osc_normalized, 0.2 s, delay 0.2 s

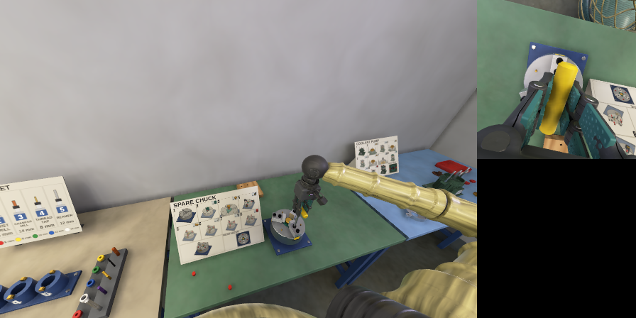R 440 -465 258, 0 0 -100, 22 97 0, 20. Base. Camera 131 -36 834, 76 -33 -57, -40 -92 0

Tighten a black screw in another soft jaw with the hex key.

[-0.006, -0.002, 0.000, -0.003, -0.001, -0.620, 1.00, 0.000, 0.000, 0.000]
